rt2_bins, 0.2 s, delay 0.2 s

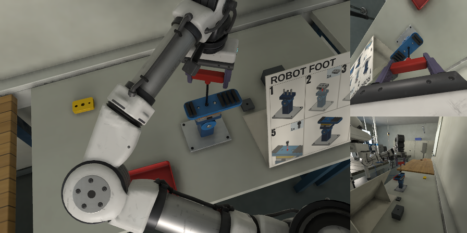R 631 -95 279, 0 0 -100, 76 65 0, 75. Base. Camera 330 163 785, 45 -23 -86, -57 -82 -8

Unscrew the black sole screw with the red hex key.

0 128 128 126 128 127 184 103 128 128 128
